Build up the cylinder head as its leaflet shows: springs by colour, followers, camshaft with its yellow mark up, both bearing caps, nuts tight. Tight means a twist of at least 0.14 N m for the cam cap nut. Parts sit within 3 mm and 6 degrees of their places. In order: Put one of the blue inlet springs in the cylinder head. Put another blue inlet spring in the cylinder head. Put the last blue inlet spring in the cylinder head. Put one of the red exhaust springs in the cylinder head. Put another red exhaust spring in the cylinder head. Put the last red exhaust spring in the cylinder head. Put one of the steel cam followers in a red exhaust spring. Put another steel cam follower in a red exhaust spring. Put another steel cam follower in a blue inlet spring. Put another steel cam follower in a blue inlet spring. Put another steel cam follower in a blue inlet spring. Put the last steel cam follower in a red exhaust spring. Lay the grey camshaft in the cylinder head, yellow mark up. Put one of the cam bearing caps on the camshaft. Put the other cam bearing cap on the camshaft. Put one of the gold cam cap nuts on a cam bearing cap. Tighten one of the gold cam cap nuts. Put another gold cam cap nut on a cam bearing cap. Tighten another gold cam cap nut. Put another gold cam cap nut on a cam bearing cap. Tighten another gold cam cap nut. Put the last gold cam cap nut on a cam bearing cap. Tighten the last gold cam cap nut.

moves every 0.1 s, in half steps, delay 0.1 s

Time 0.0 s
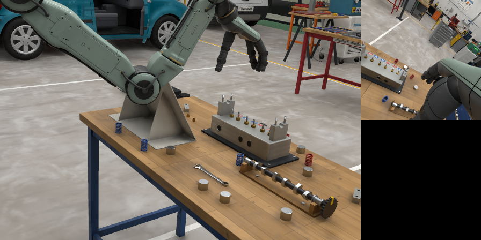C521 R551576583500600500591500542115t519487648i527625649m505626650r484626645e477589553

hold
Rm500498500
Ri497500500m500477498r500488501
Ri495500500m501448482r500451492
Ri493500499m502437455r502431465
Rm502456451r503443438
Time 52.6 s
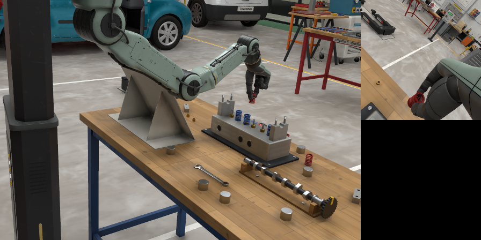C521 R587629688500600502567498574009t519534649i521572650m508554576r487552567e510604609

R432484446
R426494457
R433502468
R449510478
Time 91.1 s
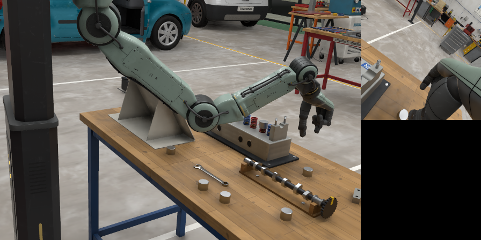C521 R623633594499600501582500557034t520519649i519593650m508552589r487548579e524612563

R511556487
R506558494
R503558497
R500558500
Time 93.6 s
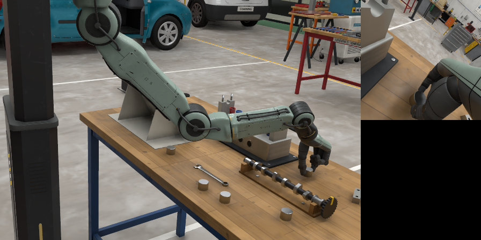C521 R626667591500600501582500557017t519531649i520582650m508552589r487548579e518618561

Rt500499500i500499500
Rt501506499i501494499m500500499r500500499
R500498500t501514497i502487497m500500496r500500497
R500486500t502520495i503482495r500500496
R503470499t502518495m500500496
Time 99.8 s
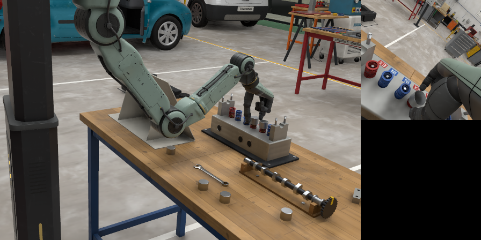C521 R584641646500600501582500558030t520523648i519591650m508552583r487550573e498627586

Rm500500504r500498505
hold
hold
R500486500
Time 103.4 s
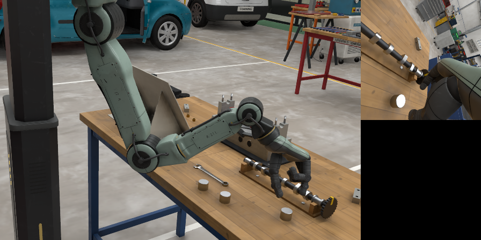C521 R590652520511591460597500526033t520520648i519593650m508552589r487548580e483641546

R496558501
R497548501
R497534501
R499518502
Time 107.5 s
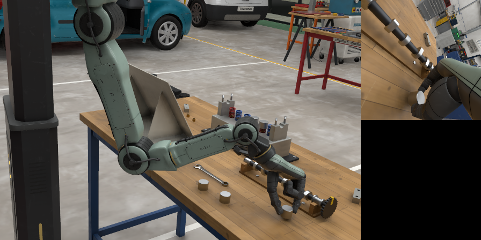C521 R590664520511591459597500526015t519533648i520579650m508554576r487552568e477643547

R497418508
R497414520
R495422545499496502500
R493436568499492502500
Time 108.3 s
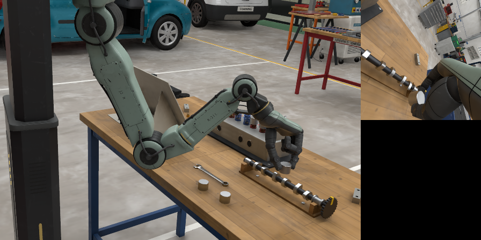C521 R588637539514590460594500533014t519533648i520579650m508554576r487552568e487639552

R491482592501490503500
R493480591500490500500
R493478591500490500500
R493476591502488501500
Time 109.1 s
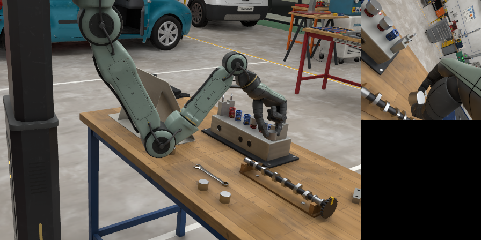C521 R585627580520591462588500547014t519533648i520579650m508554576r487552568e492636567

R491480592502490501500
R495484592502488501500
R506488591500488500500
R517492591500492500500
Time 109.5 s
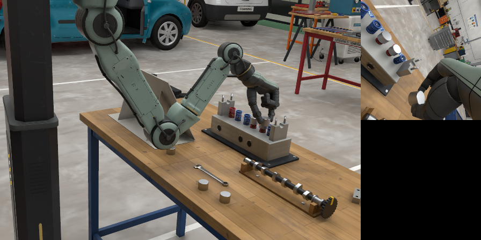C521 R583623600523591464584500554014t519533648i520579650m508554576r487552568e494633576

R532498588502496501500
R543504583503498499500
R545510569
R543514553
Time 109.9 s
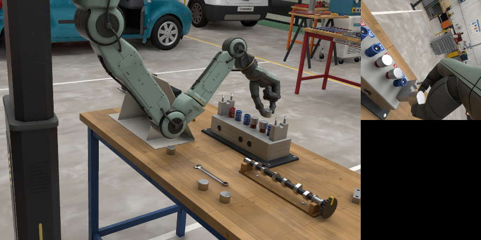C521 R589623620523591465582501557014t519533648i520579650m508554576r487552568e499627586

R531518532
R517524517
R508530507
R504532501
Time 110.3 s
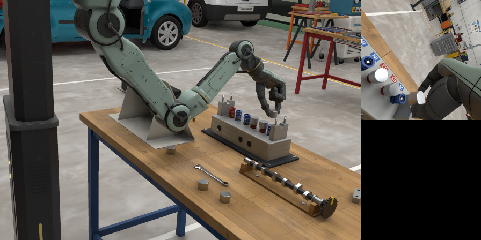C521 R596627628524591465582501557014t519533648i520579650m508554576r487552568e502623590

R501530498
R499524497
R499514497
hold
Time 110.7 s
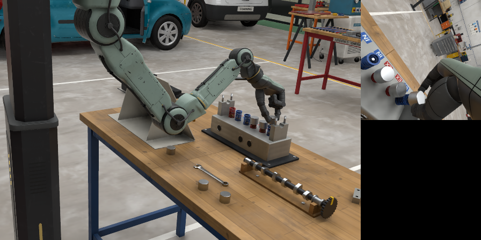C521 R597633629524591465582500557014t519533648i520579650m508554576r487552568e499626588

R500500500
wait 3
R499502502
R499504502
R499506502
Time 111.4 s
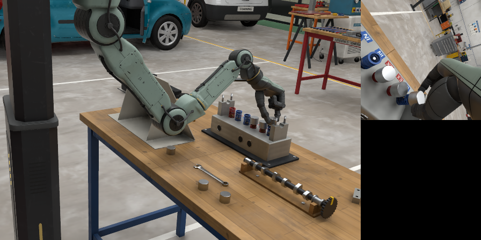C521 R597634629524591465582500557014t519533648i520579650m508554576r487552568e499626588

R500508500
R500510500
R498512499
R498514499
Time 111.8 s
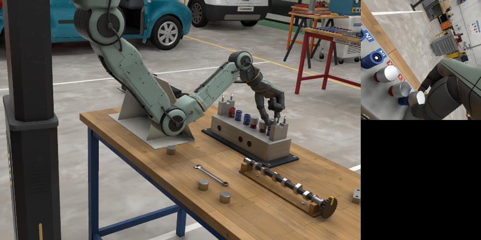C521 R597636629524591465582500557014t519533648i520579650m508554576r487552568e498627588

R498516499
R500514500
R500512500
R500510500
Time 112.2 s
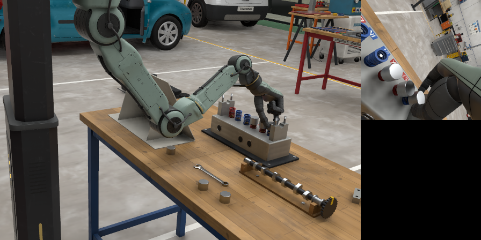C521 R596640629524591465582500557014t519533648i520579650m508554576r487552568e497628587

hold
hold
hold
Rt501509498i501491498
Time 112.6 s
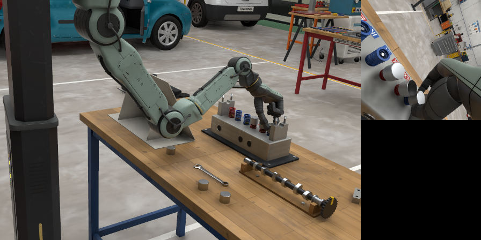C521 R596641629524591465582500557014t519533648i520579650m508554576r487552568e497628587

Rt500499500i500499500
Ri500501500
hold
Rt500500499i500501500
Rt500499500
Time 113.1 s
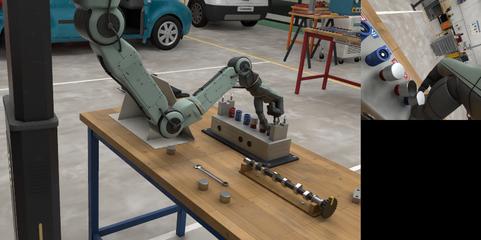C521 R596641629524591465582500557017t519531648i520581650m508554576r487552568e497628587

Rt500495500i499505500m500500501r500500501
Rt500491501i499509500m500499506r500498505
Rt500490501i499510500m500498509r500497508
Rt500494500i500507500m500498509r500497508
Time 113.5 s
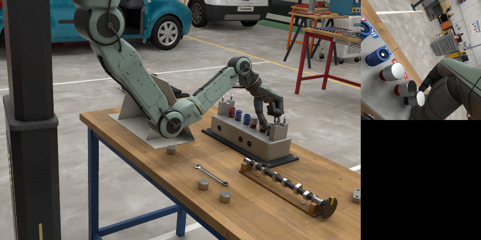C521 R596641629524591465582500557025t519526648i519586650m508553578r487551570e497628587

Rm499500507r500499506
Rm499501505
Rr500500502
hold
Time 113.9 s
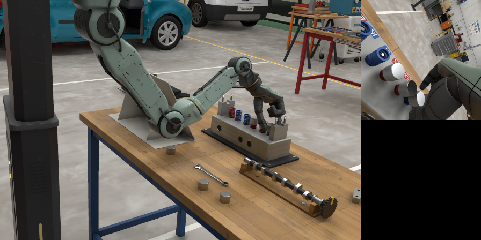C521 R596641629524591465582500557033t519520649i519593650m508552588r487549578e497628587

hold
hold
R500488500
R498474499
R497454497
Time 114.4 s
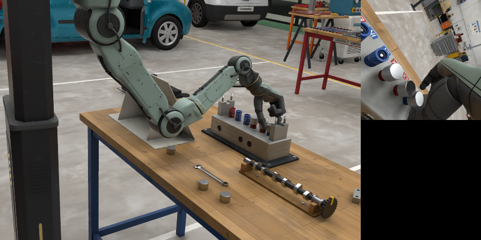C521 R596639629524591466582500557034t519520648i520593650m508552589r487548579e497628587

R492440493501500503500
R475446470505502504500
R455462446510506508500
R444478429514508509500
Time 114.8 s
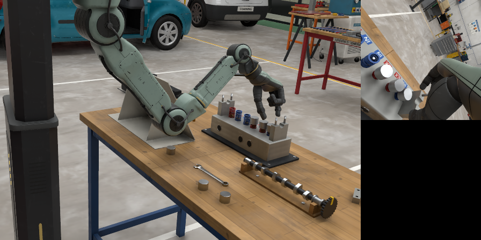C521 R592628625523592468582499557034t519520648i520593650m508552589r487549579e499626587

R442488424514508509500
R445500421511508510500
R448506420509508510500
R451512417509508510500
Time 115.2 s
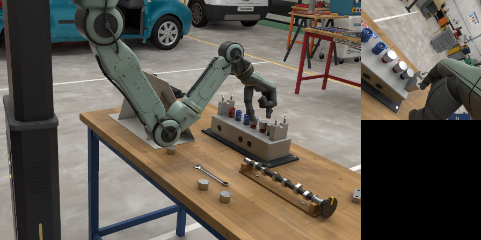C521 R580626608516596477585499552034t519520648i520593650m508552589r487548579e495632578

R455514412509508510500
R458514409508508507500
R460516409508508507500
R461522412508508507500
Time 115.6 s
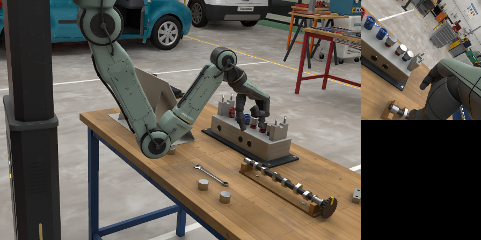C521 R569629590510598483588499547034t519520648i520593650m508552589r487549579e488638567

R465524413509508505500
R463524413507506505500
R463522413506506506500
R465522413508506507500
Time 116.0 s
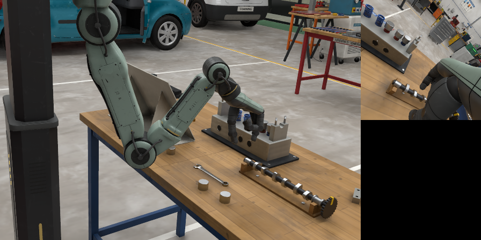C521 R561634571507599489590499543034t519520648i520593650m508552589r487549579e478642557

R464522415509508505500
R464522415507508505500
R464524417507506505500
R469532425507506505500
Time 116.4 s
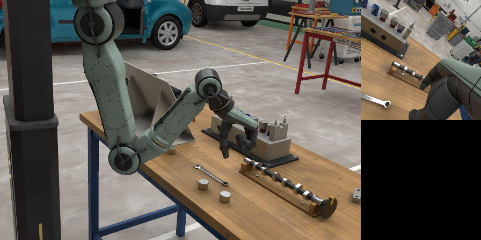C521 R553639552503600496592499538034t519520648i520593650m508552589r487548579e469645550

R473540437507506505500
R481546453
R489552466499502502500
R491558482
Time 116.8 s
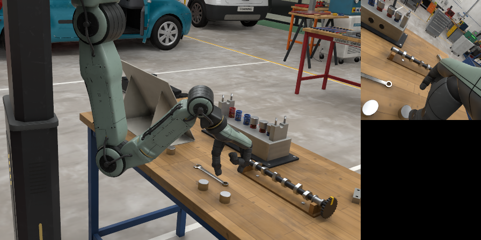C521 R547648540501600501594499535034t519520648i520593650m508552589r487549579e461646548

R496560494
R498560499
R499558502
R499546502
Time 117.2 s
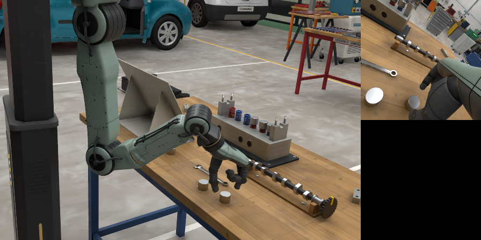C521 R547661538500600500594500535034t519520648i520593650m508552589r487549579e452647551

R500530500
R498514499
R498504499
R500500500
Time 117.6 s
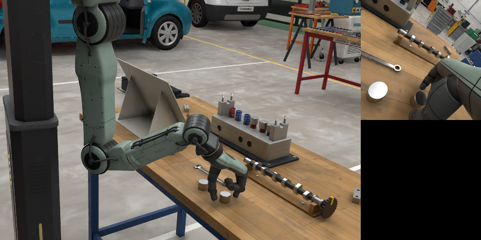C521 R546667538500600500594500535034t519520648i520593650m508552589r487549579e448647553

hold
Rt501502500i500498500
R503498497t501505500i500495500
R504498495i500495500
R503498497t500504500i500494500
Rt500503500i500494500
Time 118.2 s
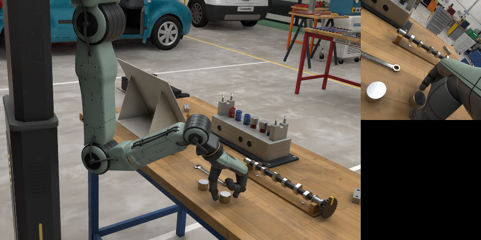C521 R547667538500600500594500535028t520524649i520589650m508552589r487549579e449647553

Rt500503500i500494500
Rt500503500i500494500
Rt500504500i501494500
Rt500504500i501494500
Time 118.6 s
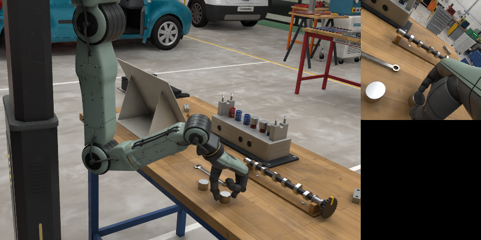C521 R547666538500600500594500535021t520527649i520583650m508552589r487549579e449647553

Rt500504500i501494500
Rt499500500i500498500
Rt500506499i501492498m500500499r500500499
Rt501514496i502485495m500500496r500500496
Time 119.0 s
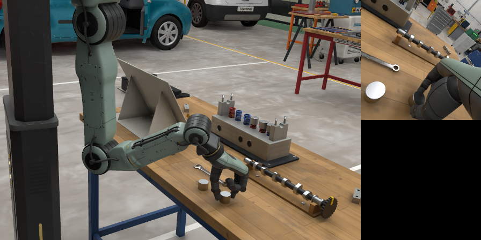C521 R547666538500600500594500535017t520529649i521579651m508553589r487549579e449647553

Rt502520495i503481494
Ri502482494m500500496r500500496
R500498500t502520495i502482494m500500496r500500497
R500486500r500500497
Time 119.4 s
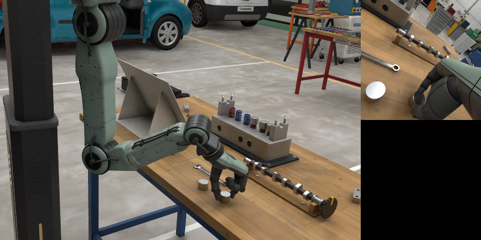C521 R547667538500600500594500535015t519531648i521576650m508553585r487549575e449647553

R500472500m500500496r500501497
R500454500
R501436503m500500496r500501497
R505424517
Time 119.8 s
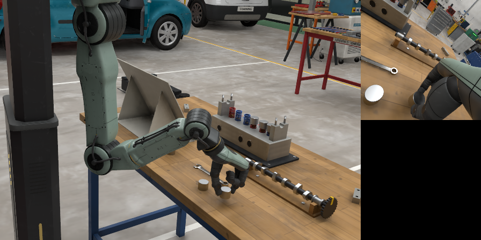C521 R547661538500600500594500535015t519531648i521576650m508553580r487549571e452647552

R511424536m500501497r500501497
R513438560501494503500
R514456581501490503500
R515470590500490500500
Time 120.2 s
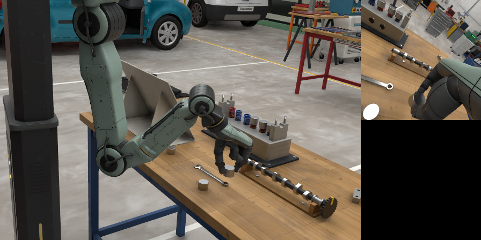C521 R549645545500600500593500536015t519531648i521576650m508554577r487551568e462646549

R516478593500492500500
R518478591502492501500
R519476590503492499500
R521476590503490499500
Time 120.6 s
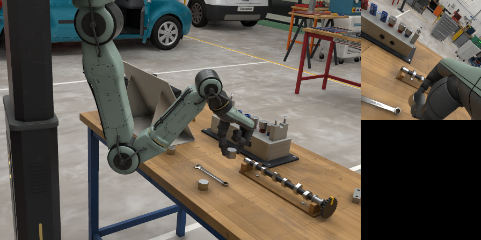C521 R553640565499600499591501542015t519531648i521576650m508554576r487551568e469645552

R519478590502490501500
R517476589502492501500
R515474590503492499500
R513476589501492498500
